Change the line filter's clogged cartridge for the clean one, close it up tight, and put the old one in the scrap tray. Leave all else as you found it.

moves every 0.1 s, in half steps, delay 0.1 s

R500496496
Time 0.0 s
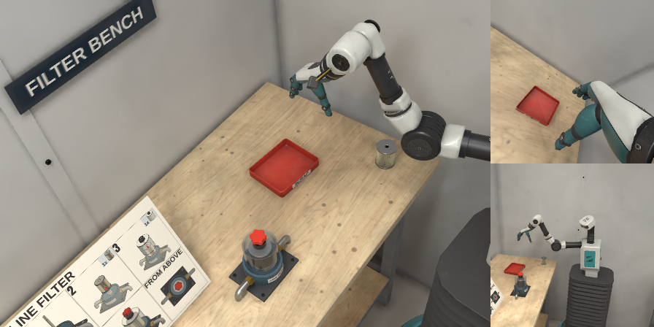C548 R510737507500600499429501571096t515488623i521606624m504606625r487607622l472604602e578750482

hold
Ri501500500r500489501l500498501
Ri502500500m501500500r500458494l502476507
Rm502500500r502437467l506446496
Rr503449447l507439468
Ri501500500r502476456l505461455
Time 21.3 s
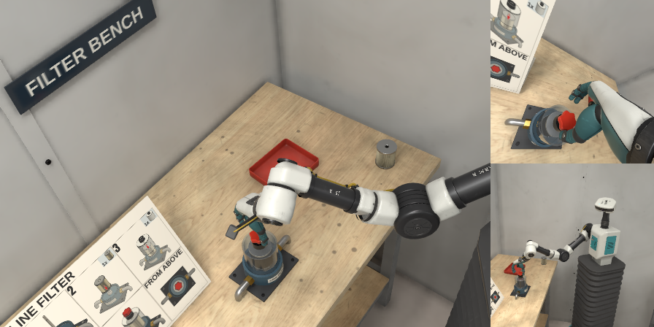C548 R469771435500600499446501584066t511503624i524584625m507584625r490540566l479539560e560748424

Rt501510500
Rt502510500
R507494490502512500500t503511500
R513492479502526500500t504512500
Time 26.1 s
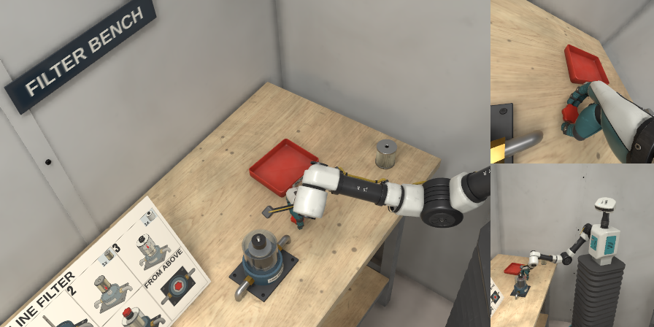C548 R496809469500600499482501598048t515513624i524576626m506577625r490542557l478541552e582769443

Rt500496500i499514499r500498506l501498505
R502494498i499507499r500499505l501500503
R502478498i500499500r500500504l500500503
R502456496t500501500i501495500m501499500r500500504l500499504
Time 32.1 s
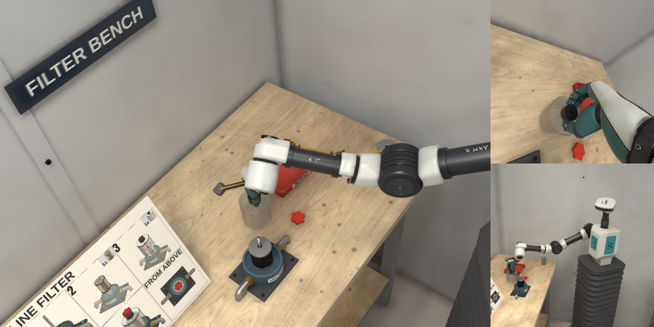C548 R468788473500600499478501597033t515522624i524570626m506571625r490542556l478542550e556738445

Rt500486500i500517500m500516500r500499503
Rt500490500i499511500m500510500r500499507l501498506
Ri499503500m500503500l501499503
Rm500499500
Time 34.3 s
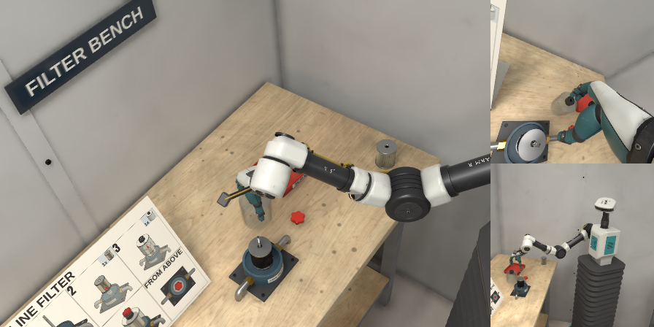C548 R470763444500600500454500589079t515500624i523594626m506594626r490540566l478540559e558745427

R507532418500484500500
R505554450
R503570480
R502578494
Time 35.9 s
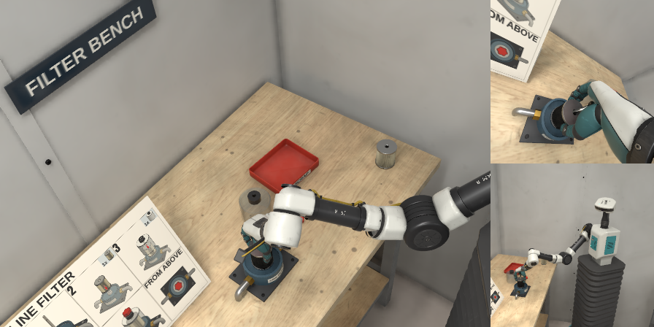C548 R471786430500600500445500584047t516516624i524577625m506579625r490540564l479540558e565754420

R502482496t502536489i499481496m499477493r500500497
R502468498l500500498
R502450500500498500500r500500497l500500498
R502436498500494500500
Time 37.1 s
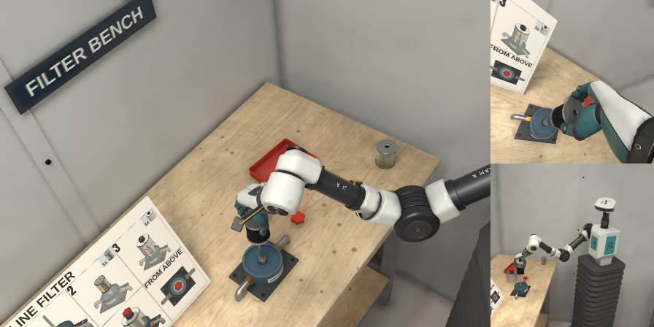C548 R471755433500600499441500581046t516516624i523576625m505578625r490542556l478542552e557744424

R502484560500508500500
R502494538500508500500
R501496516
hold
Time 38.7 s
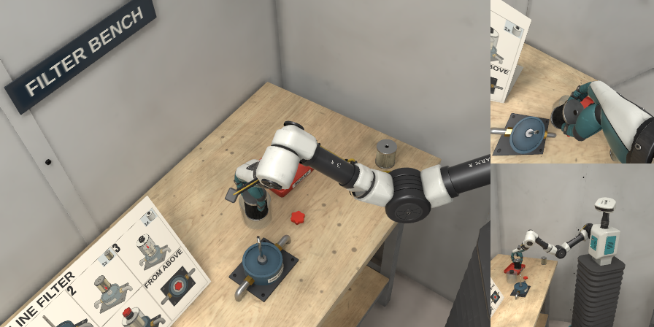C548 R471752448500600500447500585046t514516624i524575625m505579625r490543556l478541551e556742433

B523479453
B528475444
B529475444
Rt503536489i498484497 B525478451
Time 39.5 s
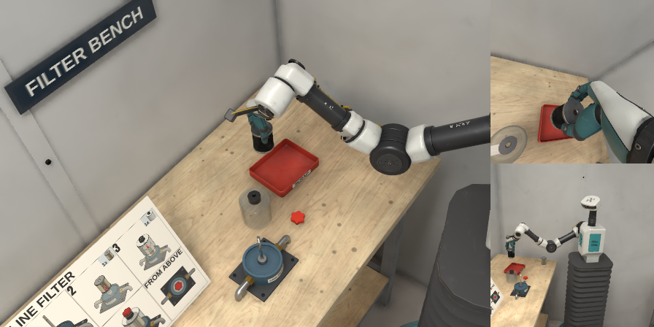C548 R477753499499600499468501595046t514516624i524575625m506579625r490543556l478541551e557743464

hold
hold
hold
hold
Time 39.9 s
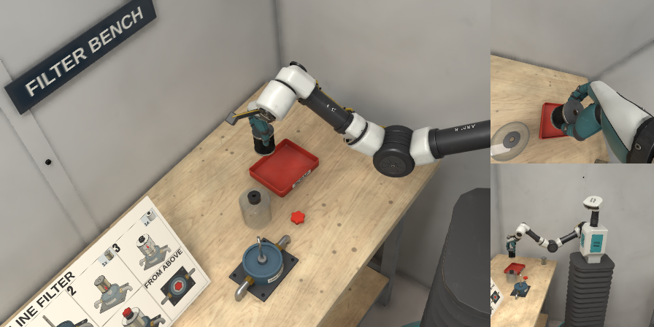C548 R476753498500600499468500595046t514516624i524575625m506579625r490543556l478541551e556742464

hold
hold
hold
hold
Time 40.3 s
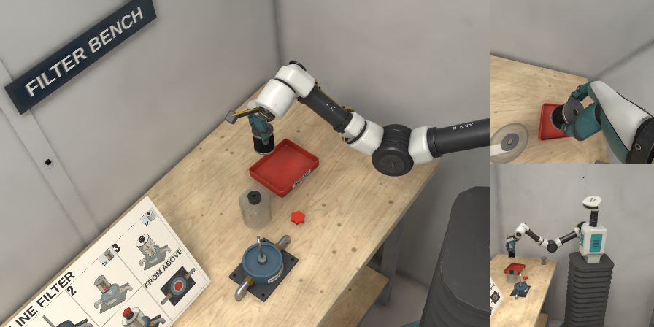C548 R476753498500600500468500595046t514516624i524575625m506579625r490543556l478541551e556743464

R507514508
R517532521500504500500
R528552532500510498500
R534564538500516500500
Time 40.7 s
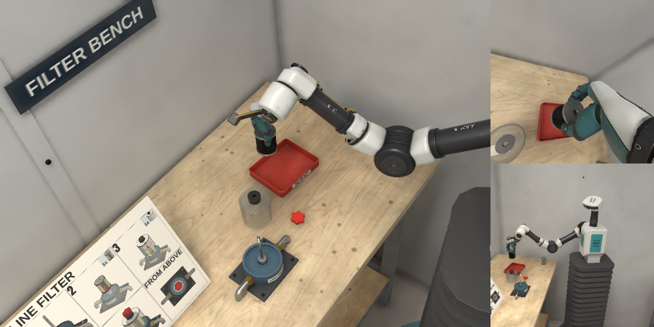C548 R479759502500600499471501596046t514516624i524575625m506579625r490543556l478541551e559746466

R536576540502522500500
R536582538502526500500
R532584532500520500500
R526582526500512500500
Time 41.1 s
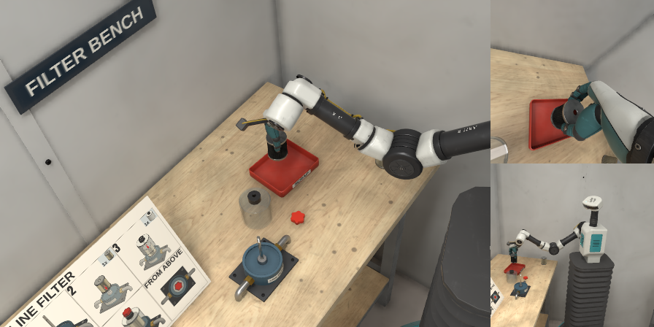C548 R486776511500600500486500599046t514516624i524575625m506579625r490543556l478541551e566753469

R517566515
R508544504
R504520498
hold
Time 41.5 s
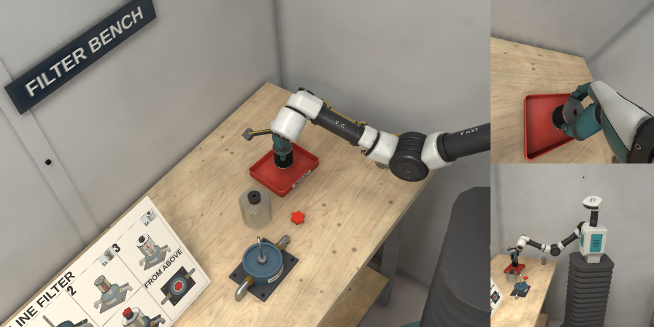C548 R488787513500600500488500599046t514516624i524575625m506579625r490543556l478541551e569757470

hold
hold
hold
R500510500
R500524500t504536489m501478493
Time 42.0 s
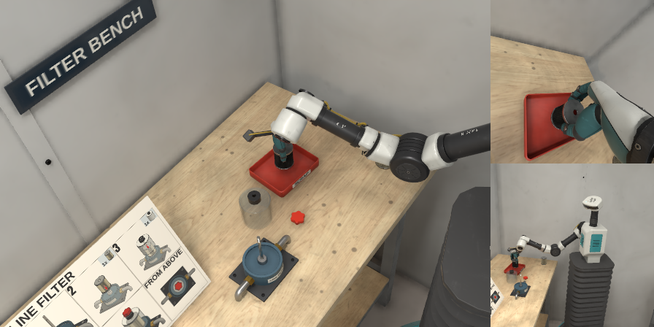C548 R488787513500600500488500599046t514516624i524575625m506579625r490543556l478541551e570757470

R502532498
R502530498
R500522498
R500514498t502528493i498488498m500483495
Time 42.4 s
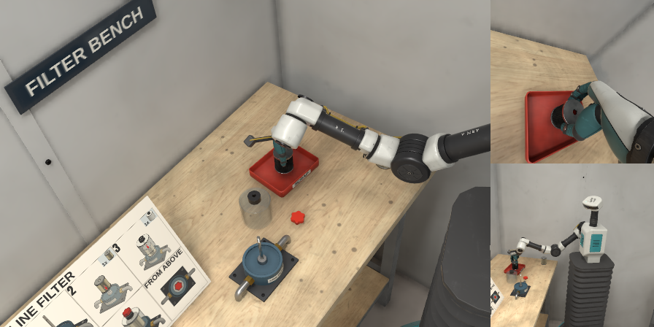C548 R488794513500600500488500599046t516516624i524575625m507578625r490543556l478541551e570758470

R500506496t500510499i499496500m500494499
R502504496t500499500i500501500m500501500
Rt500497500i500503500m500503500
Rt500496500i500505500m500505500
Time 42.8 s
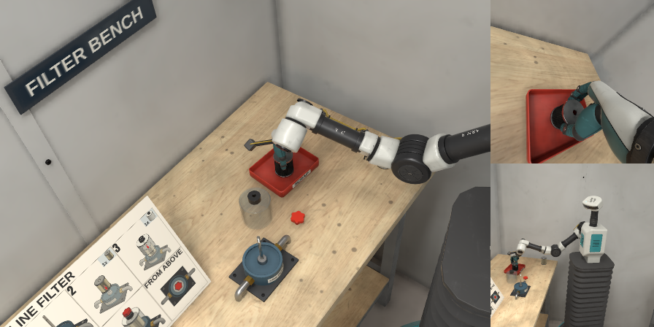C548 R488796513500600500488500599049t516514625i524577625m507580626r490543556l478541551e571758469

Rt500484499i500517499m500516499r500498503l500499501
Rt500484500i500516500r500497504l501498505
Rt500489500i500511500m500508500r500498506l500499504
Rt500498500l500499503
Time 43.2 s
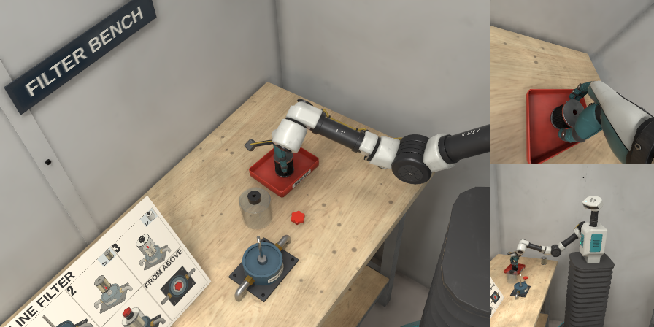C548 R488796513500600500488500599080t516499624i524593625m507595625r490541559l478540554e571758469

R500484498l500500502
R500464498r500500502
R500442498r500500502l501500502
R500428498r500500502
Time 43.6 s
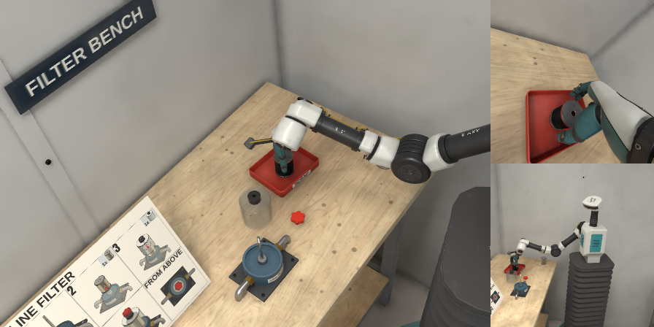C548 R488792514500600500488500599079t515500624i524594625m507594626r490540563l478540557e570757470

R500428498r500500502l500500502
R502444496r500500502
R502464496
hold
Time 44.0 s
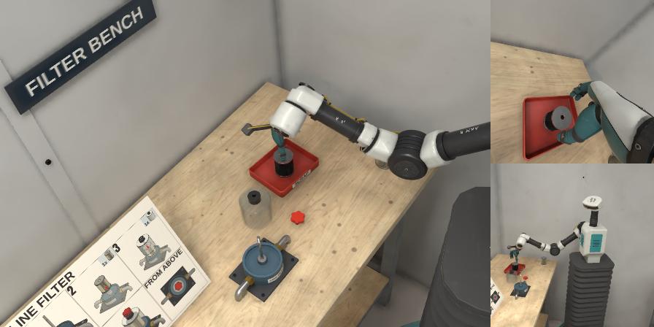C548 R488780514500600500488500599079t515500624i524594625m507594626r490540566l478540559e568755471

hold
hold
hold
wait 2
B496500497
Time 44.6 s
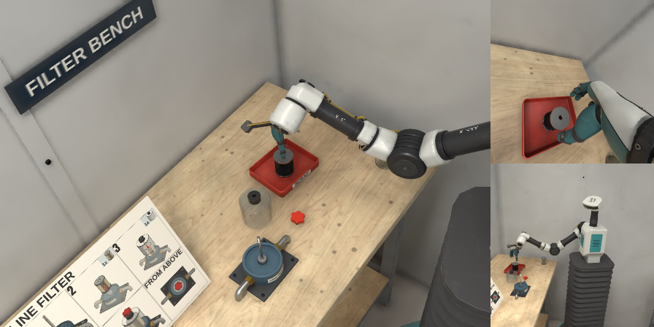C548 R488779513500600500488500599079t515500624i524594625m507594626r490540566l478540559e568754471

B485501490
B471502481
B458503472
B449504465
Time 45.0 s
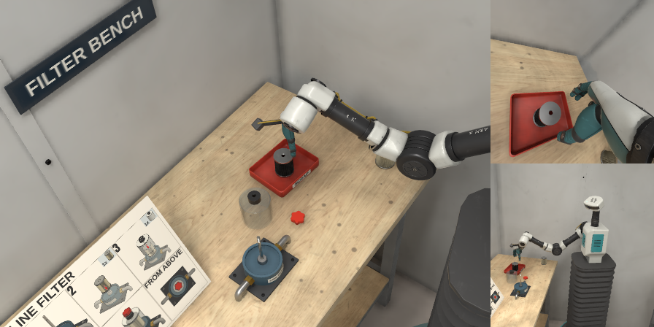C548 R504780515500600500493500600079t515500624i524594625m507594626r490540566l478540559e583755468

B443505461
B441505460
B443504461
B449504465
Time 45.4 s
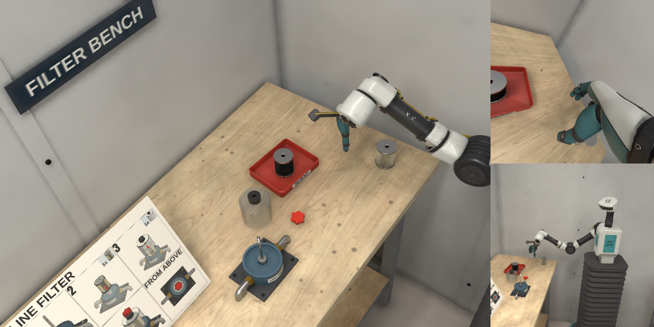C548 R542779515500600500505500600079t515500624i524594625m507594626r490540566l478540559e613755459

B459504472
B471502479
B485501489
hold
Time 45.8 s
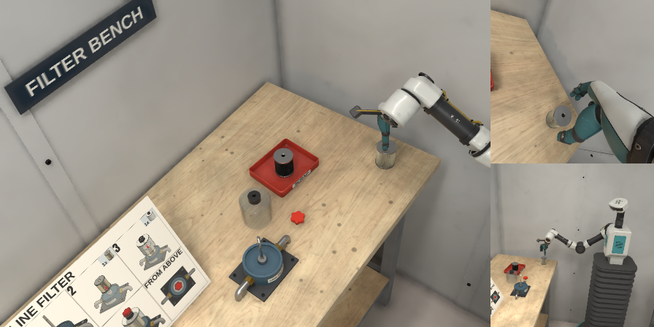C548 R562779513499600500512500599079t515500624i524594625m507594626r490540566l478540559e628754453

hold
hold
hold
hold
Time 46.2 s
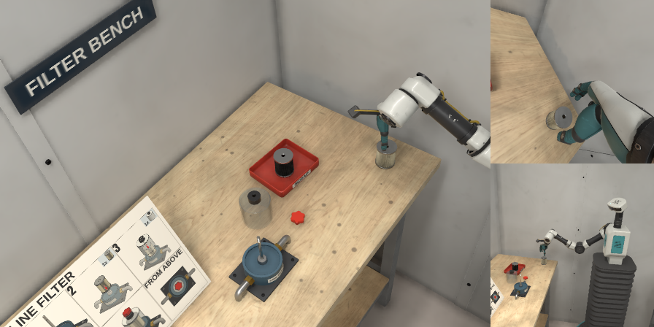C548 R560780514500600500512500599079t515500624i524594625m507594626r490540566l478540559e629754453

hold
hold
R498498498
hold
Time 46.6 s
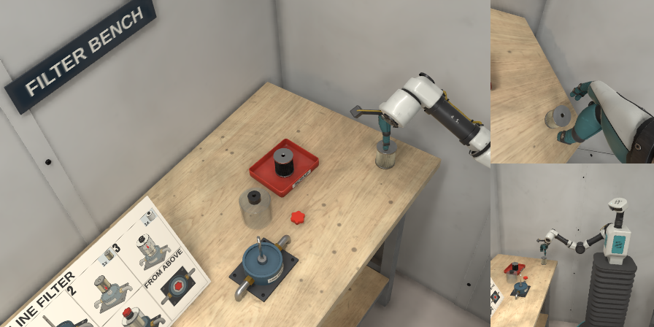C548 R561779513500600500512500599079t515500624i524594625m507594626r490540566l478540559e629754453

hold
R502498498
R514512503500506500500
R522530507500512500500
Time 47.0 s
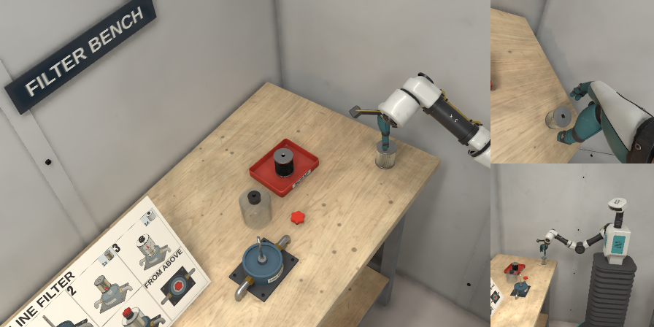C548 R562780514500600500513500599079t515500624i524594625m507594626r490540566l478540559e629755453

R518542507500510500500
R510540503500506500500
R504524498
hold
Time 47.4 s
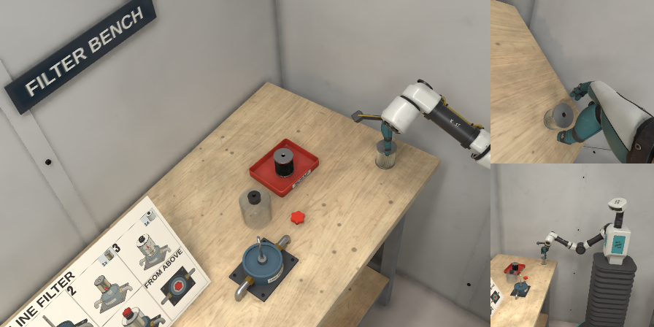C548 R564788515500600499518501598079t515500624i524594625m507594626r490540566l478540559e631757453

hold
R500496496
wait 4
R498494496
hold
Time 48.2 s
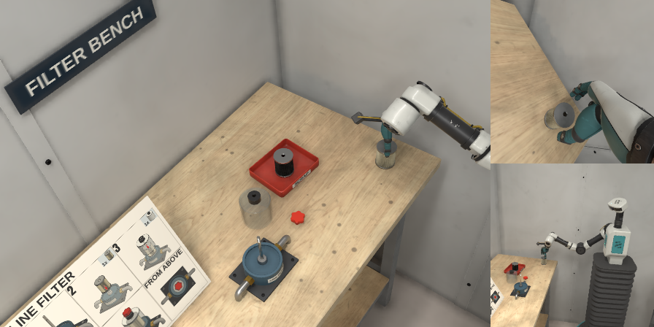C548 R564789515500600499518501598079t515500624i524594625m507594626r490540566l478540559e631757453

hold
hold
R498516498
R496534498
R498540498
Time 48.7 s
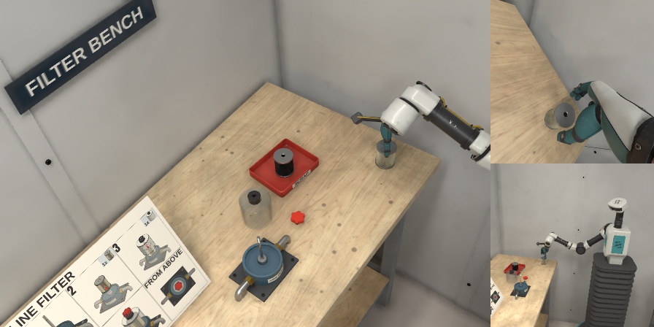C548 R564791515500600499518501598079t515500624i524594625m507594626r490540566l478540559e631757453

R500532498t500506500i500494500m499494500
R500518496t500512500i500488500m499488500
R500506496t499512500i500488500m500488500
Rt499511500i500488500m500488500
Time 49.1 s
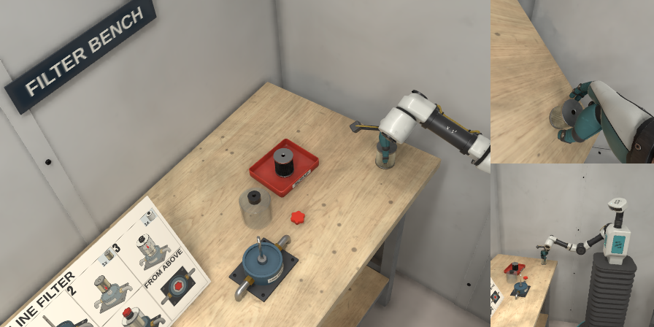C548 R563797515500600499518501598063t516507625i524586626m506586626r490540566l478540559e631757452

Rt500510500i500488500m500488500
Rt500510500i500495500m500494500
Rt500499500i499500500m500499499
Rt501514498i499495499m500494497r500500498l501500499
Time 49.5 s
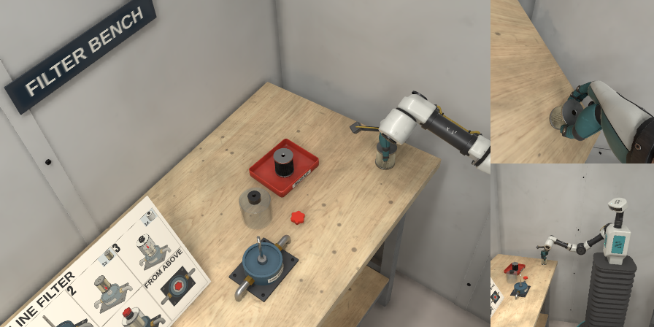C548 R563797515500600499518501598050t515513625i524577626m506578626r490540566l478540559e631758452

R500486498t502528494i498487497m500486495r500500497l501500498
R498468498t503537490i498482496m499481494
R488442495r500500497l500500498
R477418489t503537489i498480496m500479494r500500497l500500498
